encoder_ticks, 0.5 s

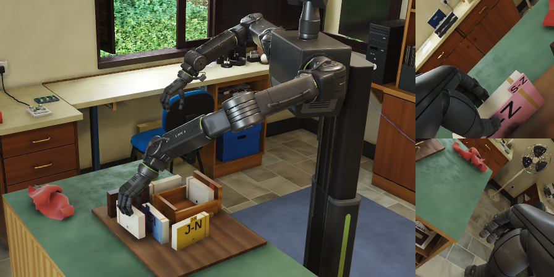R joints 69 98 -92 119 72 -32 13, 409 -405 1079, 0 0 -100, 97 26 0, 42, tips 13 12 105, 17 66 106, 3 67 105, -10 67 102, -23 69 92. L joints 84 23 -122 68 52 -47 92, 654 174 978, 0 0 -100, -95 -30 0, 19, tips 14 -24 104, 17 -55 105, 3 -54 105, -11 -53 102, -24 -51 91. Torso joints 895. Base. Camera 823 1683 1835, -24 -89 -38, -97 25 3
2830,3168,1006,3407,2873,1683,2201,42,13,12,105,17,66,106,3,67,105,-10,67,102,-23,69,92,3004,2308,657,2819,2639,1517,3091,19,14,-24,104,17,-55,105,3,-54,105,-11,-53,102,-24,-51,91,895,0,0,2048

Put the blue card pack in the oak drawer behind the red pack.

2830,3169,1006,3407,2873,1683,2201,42,13,12,105,17,65,106,3,67,106,-10,67,102,-23,69,92,2977,2297,660,2775,2632,1535,3086,4,14,-40,99,17,-44,102,3,-51,104,-10,-51,102,-23,-52,91,895,0,0,2048
